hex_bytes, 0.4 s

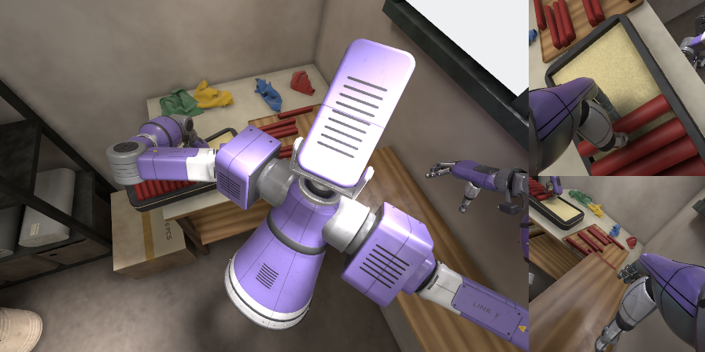R 500 634 325, 0 100 0, -43 0 90, 96, tips 15 -12 123, 21 106 124, 4 106 125, -13 107 122. L -286 925 610, -41 88 -23, -78 -47 -42, 13, tips 15 -28 124, 15 -66 125, 7 -45 63, -10 -43 56. Base. Camera 1006, 0 86 51, 100 0 0

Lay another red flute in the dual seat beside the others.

8008008008008008000008008008008008008008008008008008008007FE80A7FB800800800D197FE82A8027FE7E180180080D84D80082784E800800800
